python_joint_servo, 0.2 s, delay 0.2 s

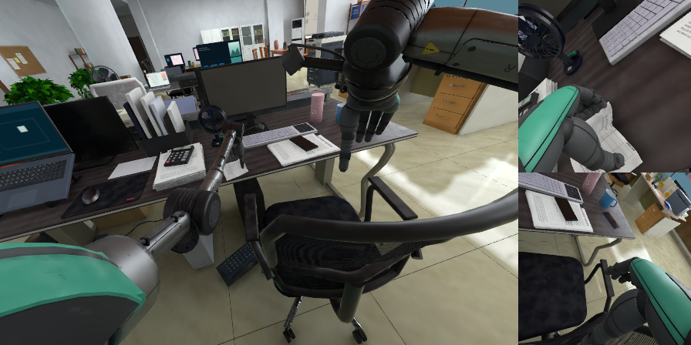R joints 110 12 -74 94 -119 100 -105, 529 70 1023, 0 0 -100, 100 0 0, 96, tips 15 -12 123, 21 106 124, 4 106 125, -13 107 122, -28 104 102. L joints 68 21 7 46 -13 -70 29, 697 514 788, -1 1 -100, -66 -75 0, 76, tips 15 -1 124, 21 -93 126, 4 -92 125, -12 -92 121, -28 -92 108. Torso joints 165. Camera 180 48 1221, 65 47 -60, 50 -86 -12
right.servo_j([1.917, 0.205, -1.283, 1.637, -2.083, 1.750, -1.834])
right.gripper.move(0.096)
right.move_thumb(0.015, -0.012, 0.123)
right.move_index(0.021, 0.106, 0.124)
right.move_middle(0.004, 0.106, 0.125)
right.move_ring(-0.013, 0.107, 0.122)
right.move_little(-0.028, 0.104, 0.102)
left.servo_j([1.179, 0.363, 0.130, 0.799, -0.221, -1.224, 0.513])
left.gripper.move(0.076)
left.move_thumb(0.015, -0.001, 0.124)
left.move_index(0.021, -0.093, 0.126)
left.move_middle(0.004, -0.092, 0.125)
left.move_ring(-0.012, -0.092, 0.121)
left.move_little(-0.028, -0.092, 0.108)
torso.move(0.165)

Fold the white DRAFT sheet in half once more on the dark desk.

left.servo_j([1.170, 0.363, 0.144, 0.810, -0.269, -1.249, 0.639])
left.gripper.move(0.048)
left.move_thumb(0.015, -0.016, 0.125)
left.move_index(0.021, -0.078, 0.126)
left.move_middle(0.004, -0.076, 0.126)
left.move_ring(-0.012, -0.080, 0.121)
left.move_little(-0.027, -0.079, 0.109)
